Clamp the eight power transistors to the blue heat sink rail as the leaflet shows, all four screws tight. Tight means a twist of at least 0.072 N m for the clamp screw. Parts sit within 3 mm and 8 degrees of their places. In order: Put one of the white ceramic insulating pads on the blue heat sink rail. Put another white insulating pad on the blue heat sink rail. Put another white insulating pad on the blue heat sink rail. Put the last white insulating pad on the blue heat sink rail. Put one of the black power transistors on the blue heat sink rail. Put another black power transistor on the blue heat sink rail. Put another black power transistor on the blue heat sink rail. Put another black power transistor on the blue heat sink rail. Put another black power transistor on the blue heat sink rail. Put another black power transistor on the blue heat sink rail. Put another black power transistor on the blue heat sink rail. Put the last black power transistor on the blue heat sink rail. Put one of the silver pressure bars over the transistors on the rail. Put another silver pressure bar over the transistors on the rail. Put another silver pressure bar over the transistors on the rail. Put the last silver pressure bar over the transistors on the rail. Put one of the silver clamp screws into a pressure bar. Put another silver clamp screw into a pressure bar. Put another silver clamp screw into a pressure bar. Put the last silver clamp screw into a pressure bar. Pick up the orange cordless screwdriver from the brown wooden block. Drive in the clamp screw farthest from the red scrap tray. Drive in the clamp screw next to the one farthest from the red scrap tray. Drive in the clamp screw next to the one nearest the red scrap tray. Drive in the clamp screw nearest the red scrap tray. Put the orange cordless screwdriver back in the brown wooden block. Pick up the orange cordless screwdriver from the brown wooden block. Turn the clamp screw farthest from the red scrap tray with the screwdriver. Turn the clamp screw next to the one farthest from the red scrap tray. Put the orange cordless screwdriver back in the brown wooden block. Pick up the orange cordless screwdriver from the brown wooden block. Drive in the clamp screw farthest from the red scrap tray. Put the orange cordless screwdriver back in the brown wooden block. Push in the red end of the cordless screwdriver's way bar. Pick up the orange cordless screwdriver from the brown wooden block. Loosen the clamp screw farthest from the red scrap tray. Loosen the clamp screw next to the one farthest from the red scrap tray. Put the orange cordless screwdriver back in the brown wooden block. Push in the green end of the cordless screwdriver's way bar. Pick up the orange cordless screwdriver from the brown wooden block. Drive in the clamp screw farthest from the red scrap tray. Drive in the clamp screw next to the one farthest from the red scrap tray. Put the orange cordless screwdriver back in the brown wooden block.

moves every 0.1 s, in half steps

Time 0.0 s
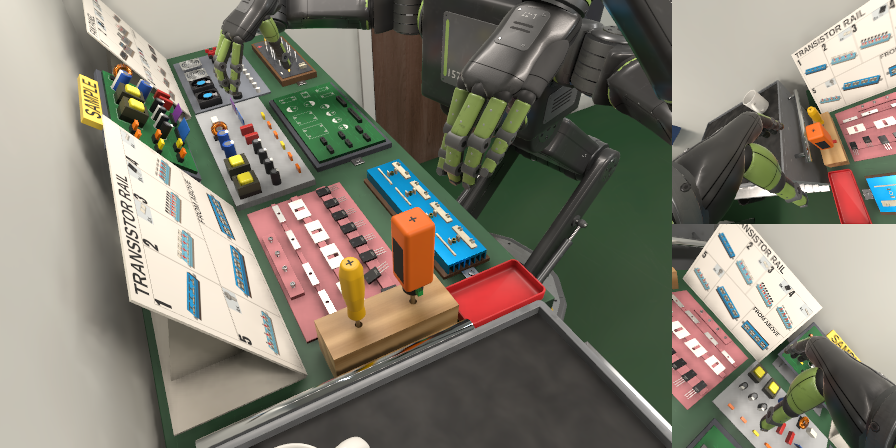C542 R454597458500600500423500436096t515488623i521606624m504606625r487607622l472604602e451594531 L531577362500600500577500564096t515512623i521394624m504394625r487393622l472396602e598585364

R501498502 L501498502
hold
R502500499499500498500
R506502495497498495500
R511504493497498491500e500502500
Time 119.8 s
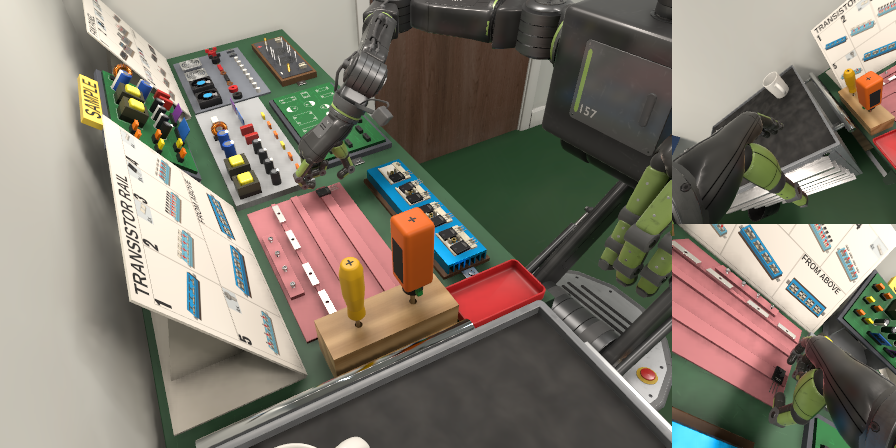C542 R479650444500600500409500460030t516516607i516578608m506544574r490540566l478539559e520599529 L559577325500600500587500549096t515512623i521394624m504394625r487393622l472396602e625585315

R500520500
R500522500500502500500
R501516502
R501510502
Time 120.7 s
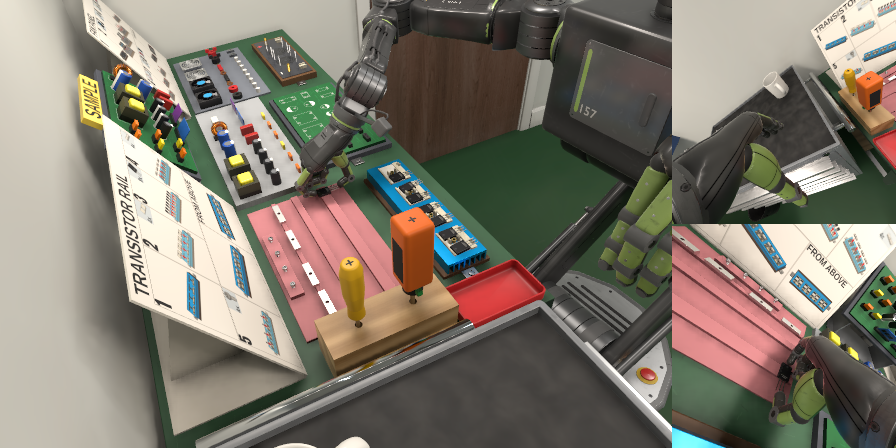C542 R478655444500600500408500460025t516519607i517574608m506544574r490540566l478539559e520600528 L559577325500600500587500549096t515512623i521394624m504394625r487393622l472396602e625585315

Ri501495500
Rt500500499i500499499
R502498501t500502499i500497499m500500497r500500498l501500499
Rt500503499r500500497l501500497
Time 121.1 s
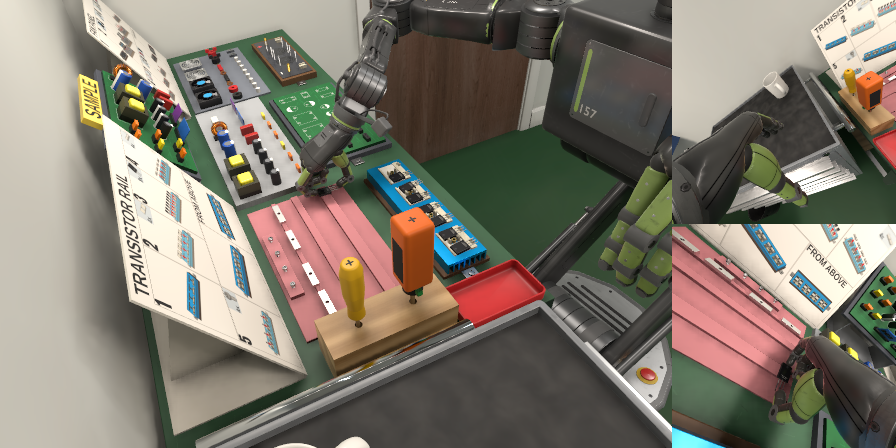C542 R478655444500600500408500460025t516519606i517573607m507544573r490540565l479539559e520600528 L559577325500600500587500549096t515512623i521394624m504394625r487393622l472396602e625585315

Rt500504499i500496499m500500497r500500497
Rm500500497r500500497l500500498
Rm500500497r500500497l500500498
Rm500500497r500500497l500500498
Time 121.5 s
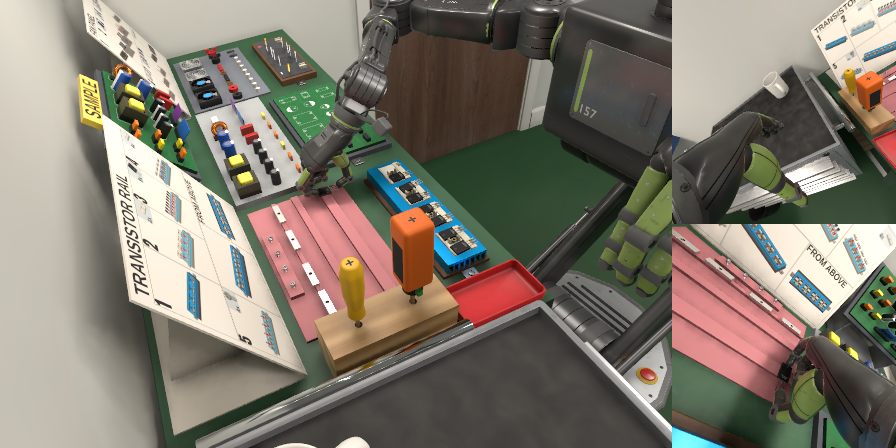C542 R478655444500600500408500460024t516520606i517573607m507544569r490540561l479540555e520600528 L559577325500600500587500549096t515512623i521394624m504394625r487393622l472396602e625585315

Rm500500497r500500497l500501498
R502492501
R500484500m500500497r500501498l500501498
R504472499e500486500
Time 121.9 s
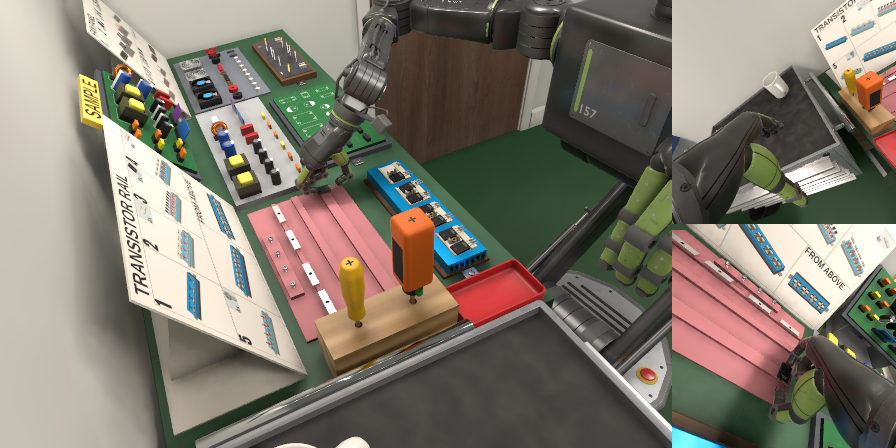C542 R478653444500600500408500460024t516520606i517573607m507544565r490541558l478541553e520600528 L559577325500600500587500549096t515512623i521394624m504394625r487393622l472396602e625585315

R514460502e505482506
R533456510m500501499r500501499e510484516
R556460517e516488524
R575466523500498500500
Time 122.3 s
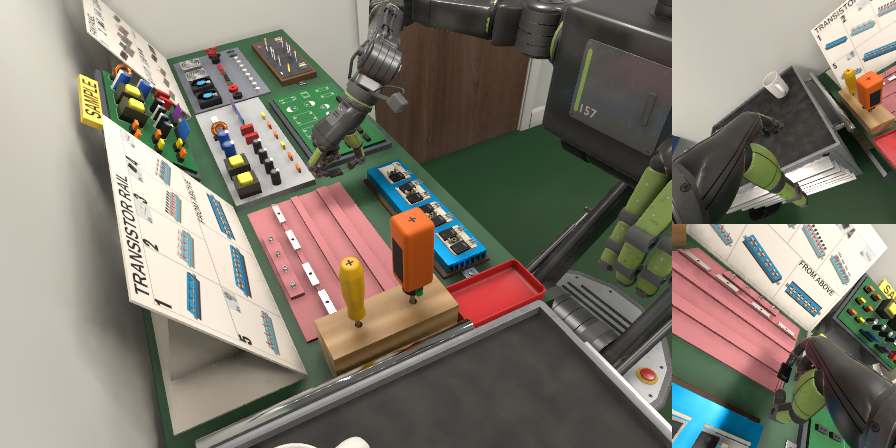C542 R487644446499600500408499460024t516520606i517573607m507545564r490542557l478541552e522597531 L559577325500600500587500549096t515512623i521394624m504394625r487393622l472396602e625585315

R584480525
R587492524
R585502522
R574512518
